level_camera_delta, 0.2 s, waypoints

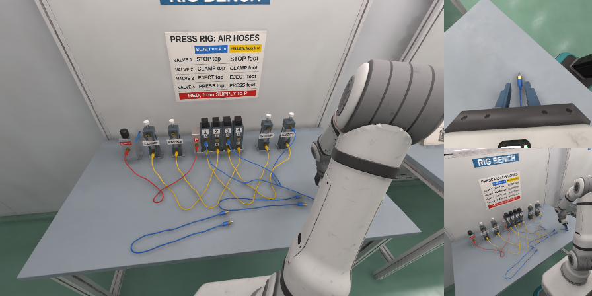R 410 586 398, 35 91 -23, -56 0 -83, 28. Base. Head -6 40. Camera 1431, 0 64 77, 100 0 0

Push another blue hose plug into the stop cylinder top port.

R505515495 B500500500 E504503
